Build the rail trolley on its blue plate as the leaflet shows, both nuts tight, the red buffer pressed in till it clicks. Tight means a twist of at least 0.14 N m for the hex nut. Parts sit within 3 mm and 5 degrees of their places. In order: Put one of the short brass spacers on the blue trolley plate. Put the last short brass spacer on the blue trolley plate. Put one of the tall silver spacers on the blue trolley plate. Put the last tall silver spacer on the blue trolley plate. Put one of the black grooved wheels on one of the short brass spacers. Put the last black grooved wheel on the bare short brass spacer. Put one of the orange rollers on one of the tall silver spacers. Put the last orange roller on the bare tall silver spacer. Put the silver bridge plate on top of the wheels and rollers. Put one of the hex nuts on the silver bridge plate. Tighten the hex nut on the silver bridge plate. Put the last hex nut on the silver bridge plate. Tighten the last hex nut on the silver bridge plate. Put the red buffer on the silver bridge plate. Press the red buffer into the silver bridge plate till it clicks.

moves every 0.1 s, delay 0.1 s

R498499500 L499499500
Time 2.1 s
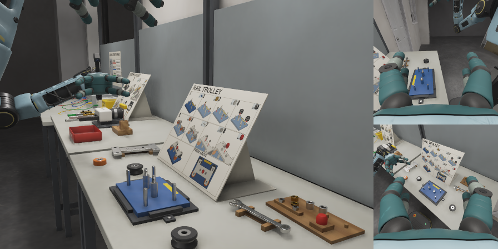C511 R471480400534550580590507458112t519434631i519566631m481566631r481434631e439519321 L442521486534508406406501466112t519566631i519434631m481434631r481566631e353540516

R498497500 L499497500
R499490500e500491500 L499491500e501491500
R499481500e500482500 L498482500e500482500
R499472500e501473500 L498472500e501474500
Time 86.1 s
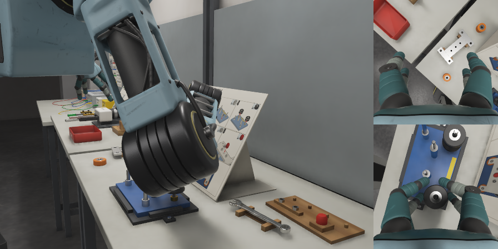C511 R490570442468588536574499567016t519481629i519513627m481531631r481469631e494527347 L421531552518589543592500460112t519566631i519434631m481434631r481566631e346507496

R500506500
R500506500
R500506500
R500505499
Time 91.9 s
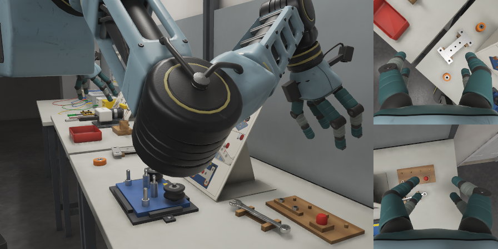C511 R563532395545588514530499405059t519462631i519538631m481538631r481462631e498515331 L421532551519589542591500458104t519560632i519439632m481439632r481561632e346507496

R499499498 L509534472500522499500t500489499i500510499m500510499r500490499
L510547465500528499500t500489500i500511500m500511500r500489500
L511553462501532499500t500489500i500511500m500511500r500489500
L512557461501534499500t500489500i500512500m500512500r500488500
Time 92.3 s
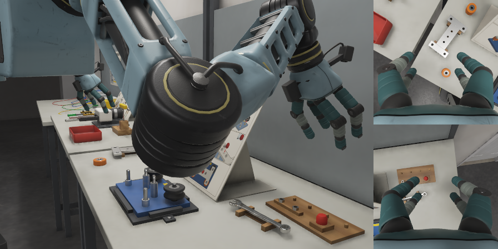C511 R563532394545588514530499405059t519462631i519538631m481538631r481462631e497515331 L425543542529588537578500437077t519546631i519452631m481452631r481548631e342509489

L513559463500534499500t500495500i500509500m500509500r500491500
L512559467500532499500t500496500i500504500m500504500r500496500
L509557473500528499500t500497500i500503500m500503500r500497500
L505546482500519499500t500490499i500513499m500513499r500487499
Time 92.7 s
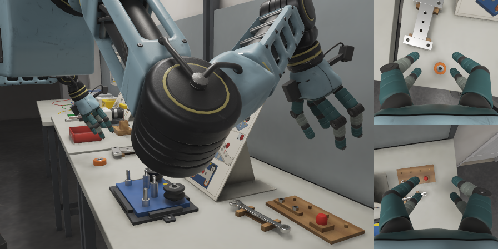C511 R563532394545588514530499405059t519462631i519538631m481538631r481462631e497515331 L429562530541588524549501413060t519538631i519462631m481461631r481539631e338507483

L502533490t500496499i500506499m500506499r500494499
L500518496499504499500t500502500i500499500m500499500r500501500
hold
hold
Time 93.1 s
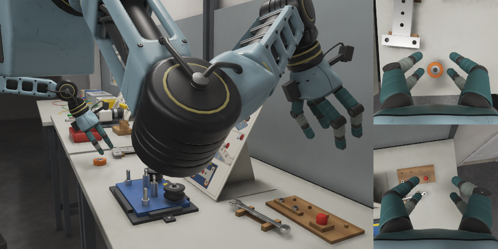C511 R563532394545588514530499405059t519462631i519538631m481538631r481462631e497515331 L430573527545588518537500407054t519535631i519465631m481465631r481535631e339507484

Lr500502500
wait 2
L499505500501500500500e502504496
L499510500e503506496
L499518499e505508496
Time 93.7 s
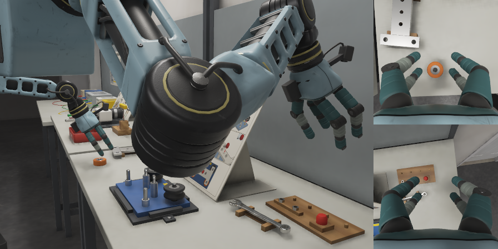C511 R563532394545588514530499405059t519462631i519538631m481538631r481462631e497515331 L430574527545588518537500407057t519536631i519464631m481464631r481537631e339508484

L500522499e506509497
L499520499
L499516499
L498509499
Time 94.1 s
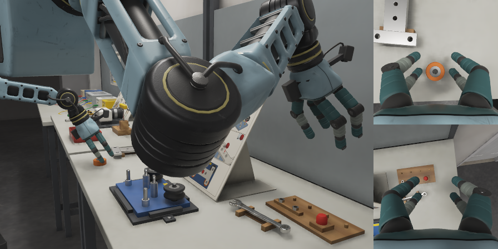C511 R563532394545588514530499405059t519462631i519538631m481538631r481462631e497515331 L430580527545588518537500407057t519536631i519464631m481464631r481537631e340510483

hold
hold
hold
hold
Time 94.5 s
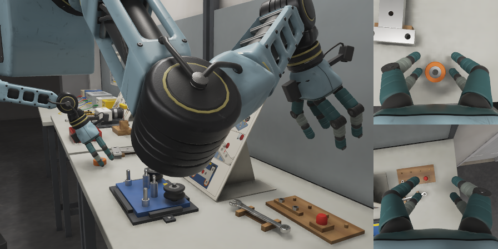C511 R563532394545588514530499405059t519462631i519538631m481538631r481462631e497514331 L430582527545588518537500407057t519536631i519464631m481464631r481537631e341511483

L500500500t500488500i500512500m500512500r500488500
L500501500
Lt500488500i500512500m500512500r500488500
Lt500488500i500513500m500513500r500488500
Lt500499500i500503499m500505499r500496499
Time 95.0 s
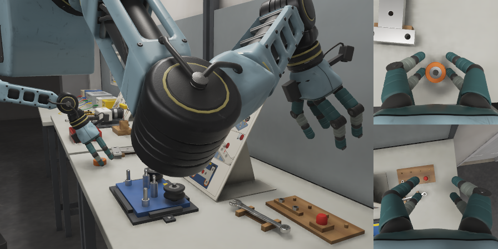C511 R563532394545588514530499405059t519462631i519538631m481538631r481462631e497514331 L430582527545588518537500407035t519525631i519474631m481472632r481528631e341511483

Lt500498498i500506497m500511497r500490497
Lt500496497i500510495m500517494r500483494
Lt500493497i500513495m500520493r500480494
Li500509497r500481494
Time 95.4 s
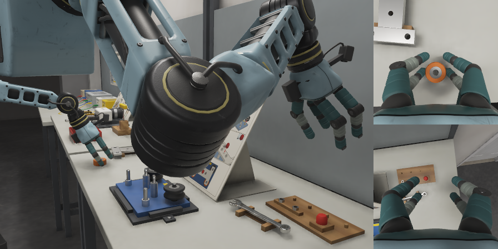C511 R563532394545588514530499405059t519462631i519538631m481538631r481462631e497515331 L430582527545588518537500407021t519520630i519482629m481473632r481527631e341511483

Lm500519494
Li500501500
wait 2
L500494500
L500488500
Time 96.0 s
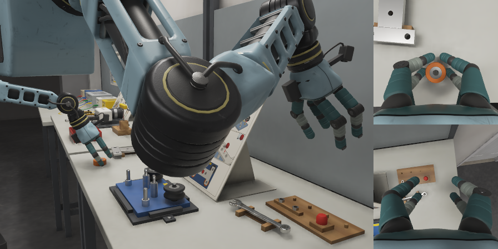C511 R563532394545588514530499405059t519462631i519538631m481538631r481462631e497514331 L430583527545588518537500407008t519515628i519491626m481473631r481527631e341511483

L501479498500503500500
L504473492500506500500
L511472478500514500500
L519475463500521500500
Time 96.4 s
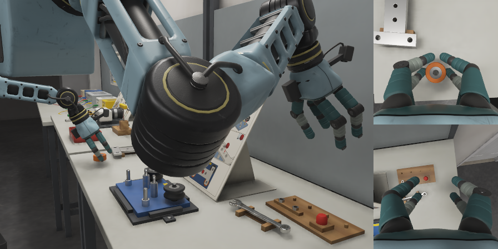C511 R563532394545588514530499405059t519462631i519538631m481538631r481462631e497514331 L430577526545588517535500406008t519515628i519491626m481474631r481527631e340508484

L525478451500528500500
L529481444499531500500e506494521
L530482441499532500500
L531483439499533500500
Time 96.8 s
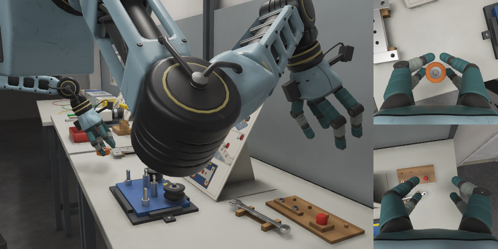C511 R563532394545588514530499405059t519462631i519538631m481538631r481462631e497514331 L438569512548588505509501400008t519515628i519491626m481474631r481527631e339504490

L531483438499533499500
L532483439499533499500e530522516
L533483439499533499500e537531510
L534483439499533500500e545537506
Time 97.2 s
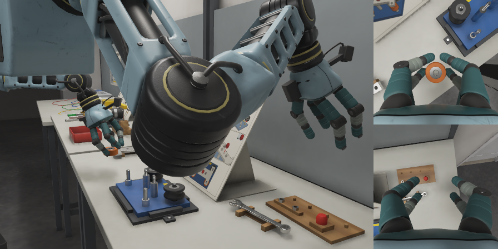C511 R563532394545588514530499405059t519462631i519538631m481538631r481462631e497514331 L448564492546588487472500404008t519515628i519491626m481474631r481527631e346508496

L533483439499533500500e552537503
L531486441499532500500e554535500
L525494450499527499500
L518503462500522499500
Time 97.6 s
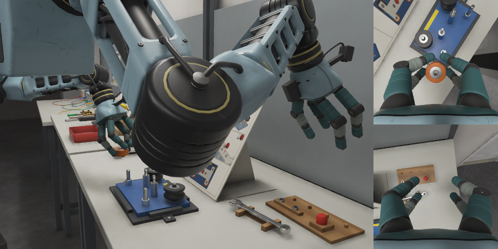C511 R564532394545588514530499405059t519462631i519538631m481538631r481462631e497515331 L460559469537588470437500423008t519515628i519491626m481474631r481527631e366522497

L510511478
R498499500 L504516490500507500500
L501513497
L499507499
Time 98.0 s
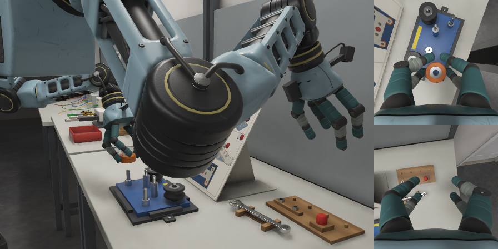C511 R564532394545588514530499405059t519462631i519538631m481538631r481462631e497515331 L463562462532588465426500433008t519515628i519491626m481474631r481527631e371525496

hold
hold
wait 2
L499501500
L498503500
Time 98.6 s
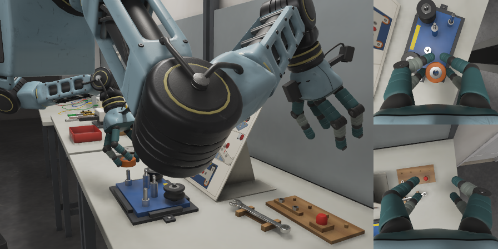C511 R564532394545588514530499405059t519462631i519538631m481538631r481462631e497515331 L463564462532588464425500434008t519515628i519491626m481474631r481527631e371525496

L498505500
L498506500
L499506499
L499506499
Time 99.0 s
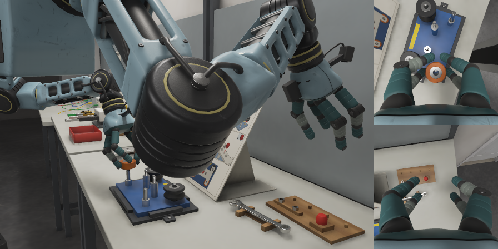C511 R564532394545588514530499405059t519462631i519538631m481538631r481462631e497515331 L463565462532588464425500434008t519515628i519491626m481474631r481527631e371525496

L499507499
L498507500
L498507500
L499507500
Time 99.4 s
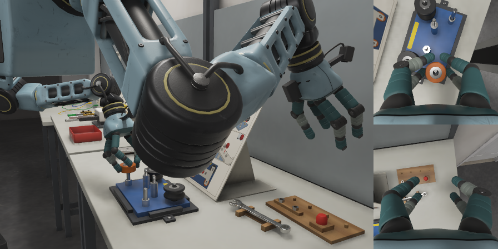C511 R564532394545588514530499405059t519462631i519538631m481538631r481462631e497515331 L463568461532588464425500434008t519515628i519491626m481473631r481527631e370525495

L499507500
L499507500
L499506500
L499506500
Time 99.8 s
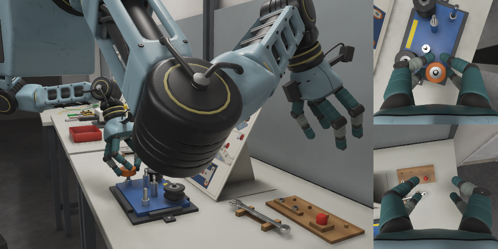C511 R564532394545588514530499405059t519462631i519538631m481538631r481462631e497515331 L463570461532588464425500434008t519515628i519491626m481473631r481527631e370525495

L499506500
L499506500
L499505500
L498504500
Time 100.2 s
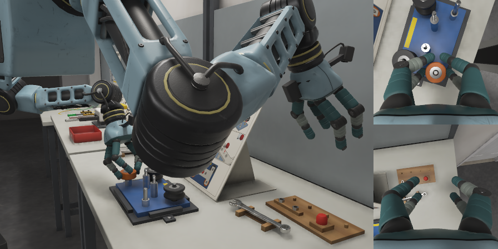C511 R564532394545588514530499405059t519462631i519538631m481538631r481462631e497515331 L463572461532588464425500434008t519515628i519491626m481473631r481527631e370525494

L498503500
hold
hold
hold
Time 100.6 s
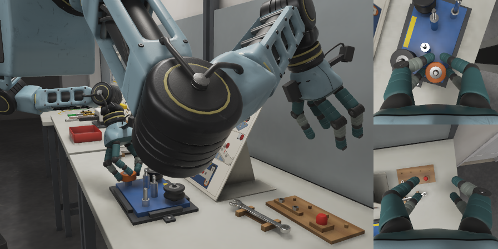C511 R564532394545588514530499405059t519462631i519538631m481538631r481462631e497515331 L463573461532588464425500434008t519515628i519491626m481473631r481527631e370525494

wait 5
Lt500503501i500497501m500515496r500485496
Lt500511502i500487503m500505498r500495498
Lt500517503i500478505m500495500r500504500
Lt500516502i500478504m500493500r500507500
Li500485502m500493500r500507500
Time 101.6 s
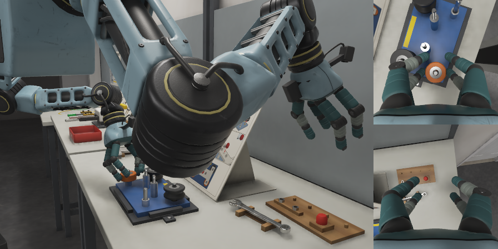C511 R564532394545588514530499405059t519462631i519538631m481538631r481462631e497515331 L463573461532588464425500434034t519527630i519477630m481471631r481529631e370525494

Lr500505500
L498500500m500498500r500502500
hold
L498495500e499501498
L499489500
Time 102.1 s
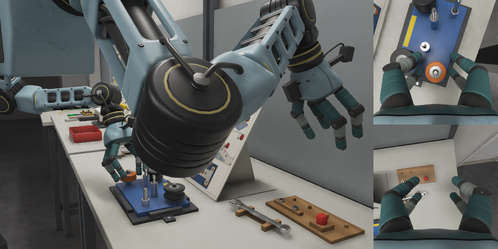C511 R564532394545588514530499405059t519462631i519538631m481538631r481462631e497515331 L463573462532588464425500434051t519534631i519466631m481466631r481535631e370525494

L499480502500499500500
L498473505500498500500
L493472519500496500500
L488476535500493500500
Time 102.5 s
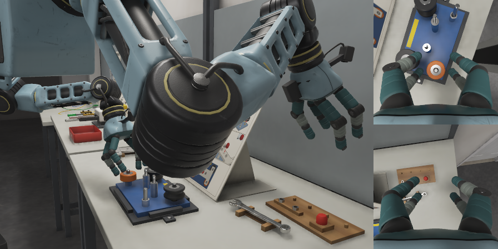C511 R564532394545588514530499405059t519462631i519538631m481538631r481462631e497515331 L463568462532588465426500433052t519534631i519466631m481466631r481535631e370525495

L483482550500490499500e474476516
L480487558499488499500e469471516
L477491563499487500500e468468515
L477493566500487500500e471466515
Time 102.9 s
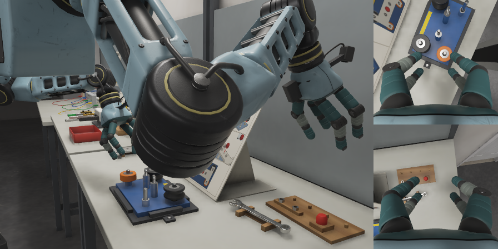C511 R564532394545588514530499405059t519462631i519538631m481538631r481462631e497515331 L459561476536587467433500426052t519534631i519466631m481466631r481535631e363518500

L476495567501488500500e474466513
L476496567501488500500e477467510
L474497566500488500500e479468508
L472497565500487500500e481470505
